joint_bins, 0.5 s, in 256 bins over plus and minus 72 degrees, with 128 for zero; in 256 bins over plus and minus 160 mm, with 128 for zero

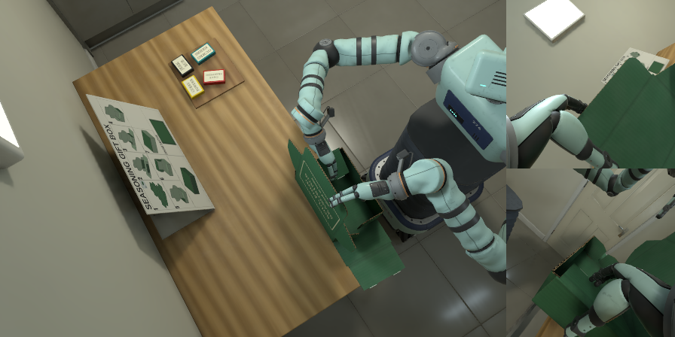R joints 74 56 -37 96 130 -91 -6, 541 -120 942, 0 9 -100, 10 99 9, 75, tips 13 -4 105, 18 83 106, 3 84 105. L joints 106 53 -50 106 79 -92 85, 602 41 1152, 46 -16 -87, -83 27 -49, 81, tips 12 11 103, 18 -90 104, 3 -89 105. Torso joints 151. Base. Camera 869 200 2190, -10 -33 -94, -86 51 -9

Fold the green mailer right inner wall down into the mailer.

127 129 124 128 126 125 128 236 128 128 128 128 128 128 129 128 128 128 128 128 128 128 128 128 255 128 128 128 128 128 128 128 128 128 128 128 128 128
